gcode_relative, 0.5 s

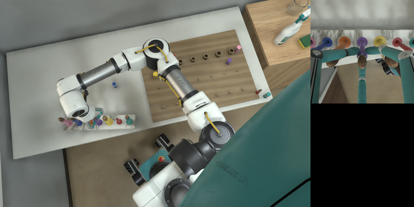R 437 99 129, 2 -1 -100, -92 -40 -1, 13, tips 0 -12 198, 10 7 199, -12 7 199. Base. Camera 91 1 1212, 20 -16 -97, -62 -79 0

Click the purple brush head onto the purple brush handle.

G91 G1 X1.0 Y0.3 Z-8.0 A0.0 B0.0 C0.0 S0.0
M100 (thumb) 0.0 1.0 -0.1
